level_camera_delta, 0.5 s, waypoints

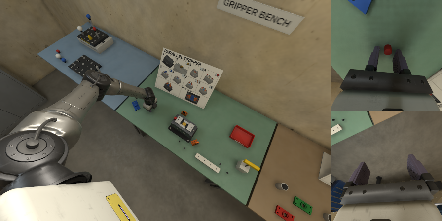R 469 532 -237, 0 100 0, 71 0 -71, 94. L -106 879 447, 0 100 0, 58 0 81, 36. Base. Head 45 64. Camera 899, 0 90 44, 100 0 0

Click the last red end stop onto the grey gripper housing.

R500500500 L500503500500500500472 B500500500
